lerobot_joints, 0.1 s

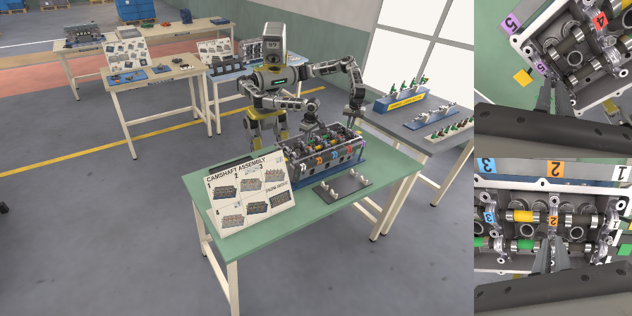R joints 95 8 -85 50 -90 97 -160, 573 -70 205, 0 0 -100, 37 -93 0, 9. L joints 118 34 -129 74 -61 77 164, 539 251 195, 0 0 -100, -71 -70 0, 9. Torso joints 409. Base. Camera 1554 -848 1042, -73 27 -62, 37 93 -3
{"right_j1.pos": 94.9, "right_j2.pos": 8.3, "right_j3.pos": -85.3, "right_j4.pos": 49.8, "right_j5.pos": -89.7, "right_j6.pos": 97.2, "right_j7.pos": -160.1, "right_grip.pos": 8, "left_j1.pos": 117.9, "left_j2.pos": 33.6, "left_j3.pos": -128.5, "left_j4.pos": 74.0, "left_j5.pos": -61.1, "left_j6.pos": 76.7, "left_j7.pos": 164.0, "left_grip.pos": 8, "t1.pos": 408.7, "forward.pos": 0.0, "left.pos": 0.0, "turn_left.pos": 0.0}

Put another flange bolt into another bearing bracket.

{"right_j1.pos": 94.2, "right_j2.pos": 8.8, "right_j3.pos": -85.6, "right_j4.pos": 51.1, "right_j5.pos": -90.1, "right_j6.pos": 96.4, "right_j7.pos": -164.6, "right_grip.pos": 0, "left_j1.pos": 117.8, "left_j2.pos": 33.3, "left_j3.pos": -128.4, "left_j4.pos": 73.7, "left_j5.pos": -61.0, "left_j6.pos": 76.8, "left_j7.pos": 163.9, "left_grip.pos": 0, "t1.pos": 408.9, "forward.pos": 0.0, "left.pos": 0.0, "turn_left.pos": 0.0}
